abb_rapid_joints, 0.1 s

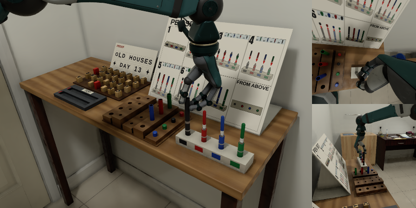R joints 20 60 46 73 0, 659 -202 928, -56 20 -80, 75 -28 -60, 14, tips 16 31 124, 24 59 125, 7 60 125. Torso joints 605. Camera 322 -692 1257, 39 78 -48, 88 -48 -7
MoveAbsJ [20.0,60.0,46.2,73.5,0.1], vmax, fine, tool0;
g_MoveTo 13.7;
Set_thumb [15.6,31.0,124.2];
Set_index [24.0,58.9,125.5];
Set_middle [6.6,60.4,125.2];
Set_torso [605.0];

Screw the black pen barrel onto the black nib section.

MoveAbsJ [19.7,61.1,44.1,75.1,-3.6], vmax, fine, tool0;
g_MoveTo 0.0;
Set_thumb [15.5,38.8,122.0];
Set_index [23.4,55.4,124.1];
Set_middle [6.4,55.4,123.2];
